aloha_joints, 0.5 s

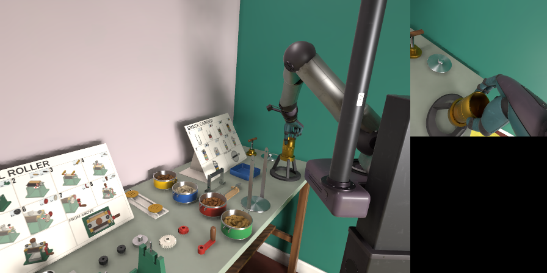R joints -72 47 -61 109 15 27 54, 520 118 190, 0 1 -100, 77 -63 -1, 49, tips 16 14 124, 24 78 126, 6 79 125, -11 43 55, -22 42 51. Torso joints 755. Base. Camera -717 520 582, 95 2 -30, 3 -100 2
[-1.250, 0.812, -1.065, 1.906, 0.256, 0.466, 0.945, 0.52, 0.016, 0.014, 0.124, 0.024, 0.078, 0.126, 0.006, 0.079, 0.125, -0.011, 0.043, 0.055, -0.022, 0.042, 0.051, 0.755, 0.000, 0.000, 0.000]

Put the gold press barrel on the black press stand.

[-1.102, 1.183, -1.222, 1.410, 0.476, 1.447, 1.832, 0.36, 0.019, 0.049, 0.115, 0.022, 0.060, 0.122, 0.006, 0.061, 0.120, -0.011, 0.043, 0.055, -0.022, 0.042, 0.050, 0.755, 0.000, 0.000, 0.000]
